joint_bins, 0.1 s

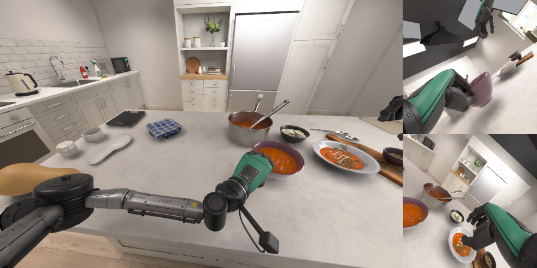R joints 116 104 -81 122 -90 54 -168, 466 -393 250, 41 8 -91, 90 14 42, 35, tips 15 22 125, 21 72 126, 4 73 125, -12 73 122, -28 74 109. L joints 70 28 -90 121 -28 -51 87, 460 -149 86, 63 -51 -58, -41 41 -81, 0, tips 15 -36 124, 20 -51 125, 4 -50 124, -13 -56 121, -27 -63 109. Torso joints 239. Camera 151 11 402, 84 11 -53, 12 -99 -2

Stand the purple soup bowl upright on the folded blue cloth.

128 128 128 128 128 128 128 93 128 128 128 128 128 128 128 128 128 128 128 128 128 128 128 128 128 128 128 128 128 128 0 128 128 128 128 128 128 128 128 128 128 128 128 128 128 128 128
